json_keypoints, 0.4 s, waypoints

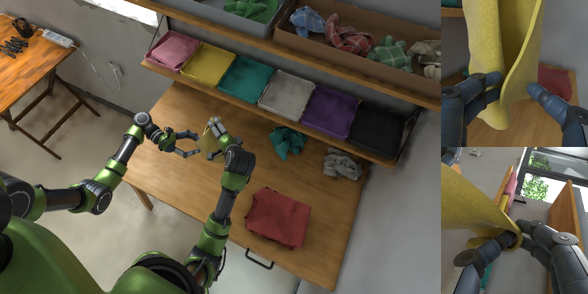R 633 -24 1186, 57 81 -10, -20 26 95, 0, tips 0 -5 146, 12 9 148, -12 9 148. L 598 37 1031, 42 -89 -17, -91 -42 1, 30, tips 0 24 146, 12 -23 147, -12 -23 147. Base. Camera 123 -305 2017, 45 22 -86, 46 -89 1
{"right": {"points": [564.4, -121.8, 1198.2, 635.3, -26.9, 1176.8, 631.3, -21.8, 1195.7], "thumb": [0.0, -5.4, 146.4], "index": [11.5, 9.0, 147.6], "middle": [-11.5, 8.8, 147.6]}, "left": {"points": [548.2, 144.5, 1051.9, 575.4, 26.8, 1031.2, 620.8, 48.0, 1030.9], "thumb": [0.0, 24.1, 145.7], "index": [11.5, -23.2, 146.5], "middle": [-11.5, -23.0, 147.0]}, "base": [0.0, 0.0, 0.000]}

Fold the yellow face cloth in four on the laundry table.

{"right": {"points": [564.2, -121.7, 1198.3, 635.9, -27.5, 1176.4, 632.2, -22.4, 1195.3], "thumb": [0.0, 13.4, 136.7], "index": [11.5, -5.4, 141.3], "middle": [-11.5, -5.5, 141.1]}, "left": {"points": [549.0, 144.7, 1051.0, 579.7, 28.6, 1030.3, 618.1, 46.5, 1030.1], "thumb": [0.0, 18.1, 145.7], "index": [11.5, -18.2, 146.5], "middle": [-11.5, -17.0, 147.0]}, "base": [0.0, -0.1, 0.000]}
